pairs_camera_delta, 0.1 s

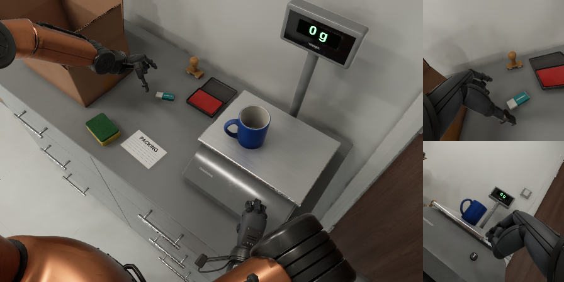R 87 149 776, 10 -36 93, 33 -87 -37, 0, tips 18 37 68, 15 40 105, 5 36 63, -8 33 56. L -192 -201 1052, 41 56 72, -16 82 -54, 60, tips 13 10 103, 13 -89 104, 5 -37 62, -9 -34 55. Camera 1705, 1 -55 -83

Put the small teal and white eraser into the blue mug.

R: position x=+5 y=+3 z=-5 thumb thumb_x=+0 thumb_y=+0 thumb_z=+1 index index_x=+0 index_y=+0 index_z=+0 middle middle_x=+0 middle_y=+0 middle_z=+0 ring ring_x=+0 ring_y=+0 ring_z=+0 | L: position x=+1 y=+4 z=+6 rotation rx=+0.0 ry=+0.3 rz=+0.4 grip=-17 thumb thumb_x=+0 thumb_y=-16 thumb_z=+1 index index_x=+0 index_y=+17 index_z=+1 middle middle_x=+0 middle_y=+0 middle_z=+1 ring ring_x=+0 ring_y=+0 ring_z=+1
